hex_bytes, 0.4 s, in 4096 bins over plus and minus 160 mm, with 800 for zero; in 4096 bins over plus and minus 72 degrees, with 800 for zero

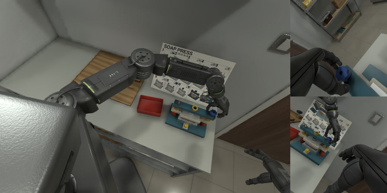R 376 503 52, -21 96 19, 31 -12 94, 81, tips 13 -10 103, 18 89 104, 3 90 105, -11 90 102, -24 88 86. L 361 579 298, -2 100 3, -82 -3 56, 44, tips 12 -11 105, 20 -68 106, 5 -67 106, -8 -34 55, -17 -33 50. Base. Camera 753, 3 83 55, 100 -4 0

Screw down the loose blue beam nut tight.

8007FE7FF80080080000080080080080080080080080080080080080080080080081D8047F48017FC35F725800800800800800800800800800800800800800800800800800800
